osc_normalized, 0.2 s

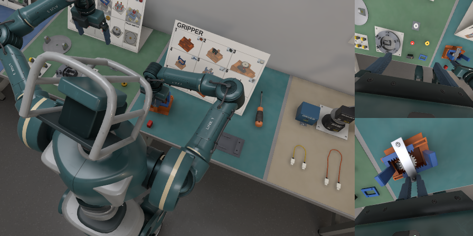R 386 15 69, 0 0 -100, -2 -100 0, 15. L 444 302 282, -1 0 -100, 1 -100 0, 110. Base. Camera -153 -279 1040, 46 16 -87, 40 -92 4

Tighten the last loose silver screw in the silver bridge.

[0.000, 0.002, 0.001, -0.001, 0.001, 0.710, 0.73, 0.000, 0.000, 0.000, 0.000, 0.000, 0.000, -1.00, 0.000, 0.000, 0.000]
